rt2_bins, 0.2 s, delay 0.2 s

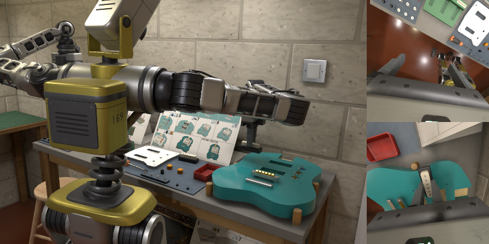R 467 -329 123, 0 0 -100, 97 -24 -1, 17. L 305 370 322, 0 0 -100, 0 -100 0, 110. Base. Camera -687 -487 503, 90 34 -26, 36 -93 1

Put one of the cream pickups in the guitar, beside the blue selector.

0 130 93 127 128 128 128 255 128 128 128 128 128 128 0 128 128 128
